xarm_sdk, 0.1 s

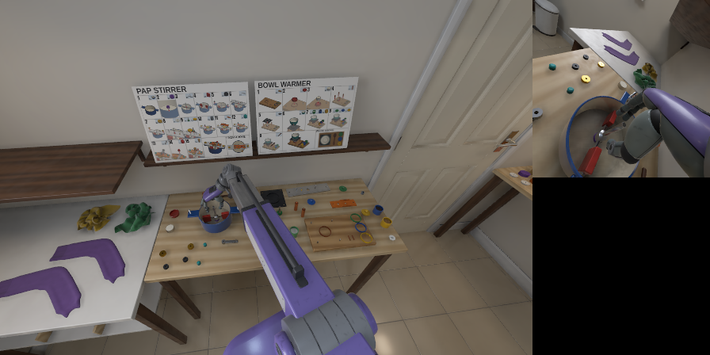R 699 100 102, 0 0 -100, 24 97 0, 44, tips 15 18 122, 24 77 123, 6 78 123, -9 31 78, -18 32 70. Base. Camera 31 136 892, 66 -31 -69, -43 -90 0
arm.set_servo_cartesian([699.1, 99.7, 102.1, 179.8, -0.1, 166.1])
arm.set_gripper_position(404)
arm.move_thumb(15.2, 18.3, 122.3)
arm.move_index(23.7, 77.4, 123.4)
arm.move_middle(6.2, 77.6, 123.0)
arm.move_ring(-8.8, 31.3, 78.5)
arm.move_little(-18.4, 32.4, 70.1)
base.move(0.0, 0.0, 0.0)

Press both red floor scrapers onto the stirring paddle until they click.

arm.set_servo_cartesian([698.6, 99.9, 86.0, 179.8, -0.1, 166.1])
arm.set_gripper_position(587)
arm.move_thumb(15.2, 6.3, 122.3)
arm.move_index(23.7, 88.4, 123.4)
arm.move_middle(6.2, 88.6, 123.0)
arm.move_ring(-8.8, 31.2, 78.1)
arm.move_little(-18.2, 32.6, 70.6)
base.move(0.2, 0.0, 0.0)
